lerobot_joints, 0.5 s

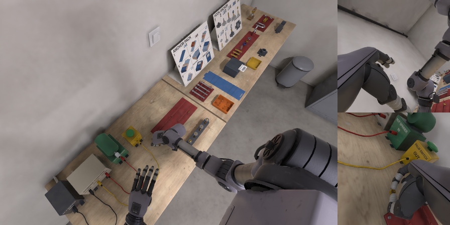R joints -4 1 81 30 -50 -51, 404 -210 813, 0 0 -100, 79 61 0, 2, tips 15 33 108, 22 56 109, 5 44 65, -12 41 58, -27 38 53. L joints -28 -9 116 94 -75 -95, 275 -42 1079, 31 -85 -43, -15 40 -91, 96, tips 15 12 123, 26 -105 124, 5 -106 125, -16 -106 122, -40 -102 103. Torso joints 661. Base. Head -52 63. Camera 199 -50 1754, 28 -36 -89, -78 -62 0
{"right_j1.pos": -4.4, "right_j2.pos": 1.2, "right_j3.pos": 81.2, "right_j4.pos": 30.3, "right_j5.pos": -50.1, "right_j6.pos": -51.3, "right_grip.pos": 2, "right_thumb_x.pos": 15.1, "right_thumb_y.pos": 33.2, "right_thumb_z.pos": 107.8, "right_index_x.pos": 21.7, "right_index_y.pos": 56.4, "right_index_z.pos": 109.5, "right_middle_x.pos": 5.0, "right_middle_y.pos": 43.6, "right_middle_z.pos": 65.1, "right_ring_x.pos": -11.6, "right_ring_y.pos": 41.3, "right_ring_z.pos": 57.9, "right_little_x.pos": -27.3, "right_little_y.pos": 38.2, "right_little_z.pos": 52.9, "left_j1.pos": -28.1, "left_j2.pos": -9.5, "left_j3.pos": 116.4, "left_j4.pos": 94.5, "left_j5.pos": -74.8, "left_j6.pos": -95.3, "left_grip.pos": 100, "left_thumb_x.pos": 15.0, "left_thumb_y.pos": 12.0, "left_thumb_z.pos": 123.1, "left_index_x.pos": 25.9, "left_index_y.pos": -105.4, "left_index_z.pos": 124.4, "left_middle_x.pos": 5.0, "left_middle_y.pos": -106.2, "left_middle_z.pos": 125.3, "left_ring_x.pos": -16.1, "left_ring_y.pos": -106.3, "left_ring_z.pos": 121.7, "left_little_x.pos": -39.7, "left_little_y.pos": -102.0, "left_little_z.pos": 103.2, "t1.pos": 660.7, "forward.pos": 0.0, "left.pos": 0.0, "turn_left.pos": 0.0, "pan.pos": -51.6, "tilt.pos": 63.0}

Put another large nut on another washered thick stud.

{"right_j1.pos": -4.1, "right_j2.pos": 1.2, "right_j3.pos": 81.2, "right_j4.pos": 30.3, "right_j5.pos": -50.2, "right_j6.pos": -51.2, "right_grip.pos": 0, "right_thumb_x.pos": 16.5, "right_thumb_y.pos": 37.2, "right_thumb_z.pos": 106.0, "right_index_x.pos": 21.7, "right_index_y.pos": 52.4, "right_index_z.pos": 107.5, "right_middle_x.pos": 5.0, "right_middle_y.pos": 44.6, "right_middle_z.pos": 64.7, "right_ring_x.pos": -11.6, "right_ring_y.pos": 42.4, "right_ring_z.pos": 56.7, "right_little_x.pos": -27.3, "right_little_y.pos": 39.4, "right_little_z.pos": 51.6, "left_j1.pos": -28.1, "left_j2.pos": -9.5, "left_j3.pos": 116.4, "left_j4.pos": 94.5, "left_j5.pos": -74.8, "left_j6.pos": -95.3, "left_grip.pos": 100, "left_thumb_x.pos": 15.0, "left_thumb_y.pos": 11.9, "left_thumb_z.pos": 123.1, "left_index_x.pos": 25.9, "left_index_y.pos": -105.4, "left_index_z.pos": 124.4, "left_middle_x.pos": 5.0, "left_middle_y.pos": -106.2, "left_middle_z.pos": 125.3, "left_ring_x.pos": -16.1, "left_ring_y.pos": -106.3, "left_ring_z.pos": 121.7, "left_little_x.pos": -39.7, "left_little_y.pos": -102.0, "left_little_z.pos": 103.2, "t1.pos": 660.7, "forward.pos": 0.0, "left.pos": -0.1, "turn_left.pos": 0.0, "pan.pos": -51.6, "tilt.pos": 63.0}
